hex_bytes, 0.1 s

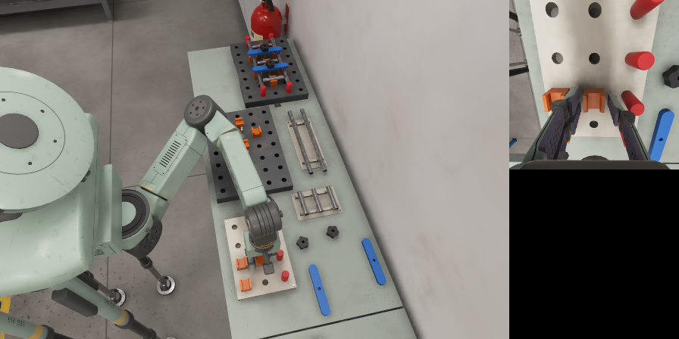R 15 958 331, 0 100 -1, 98 1 21, 41. Base. Camera 1006, 0 84 55, 100 0 0

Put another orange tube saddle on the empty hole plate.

800800800800800800FCF800800800
